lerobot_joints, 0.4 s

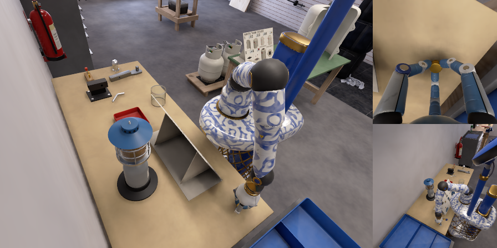R joints -55 52 17 117 -50 18 24, 194 364 22, 0 0 -100, 0 100 0, 19, tips 0 -16 146, 16 10 146, -15 9 146. Torso joints 592. Base. Camera 616 558 839, -35 -61 -71, -91 40 10
{"j1.pos": -54.8, "j2.pos": 51.8, "j3.pos": 17.2, "j4.pos": 117.4, "j5.pos": -49.6, "j6.pos": 18.0, "j7.pos": 23.7, "grip.pos": 13, "thumb_x.pos": 0.0, "thumb_y.pos": -16.2, "thumb_z.pos": 146.1, "index_x.pos": 16.3, "index_y.pos": 9.9, "index_z.pos": 145.6, "middle_x.pos": -14.8, "middle_y.pos": 9.0, "middle_z.pos": 145.9, "t1.pos": 592.5, "forward.pos": 0.0, "left.pos": 0.0, "turn_left.pos": 0.0}

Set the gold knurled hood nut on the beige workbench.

{"j1.pos": -54.9, "j2.pos": 51.8, "j3.pos": 17.1, "j4.pos": 117.4, "j5.pos": -49.7, "j6.pos": 18.0, "j7.pos": 23.7, "grip.pos": 11, "thumb_x.pos": 0.0, "thumb_y.pos": -17.3, "thumb_z.pos": 146.1, "index_x.pos": 17.0, "index_y.pos": 9.9, "index_z.pos": 146.1, "middle_x.pos": -15.4, "middle_y.pos": 9.0, "middle_z.pos": 146.5, "t1.pos": 592.4, "forward.pos": 0.2, "left.pos": 0.3, "turn_left.pos": 0.0}
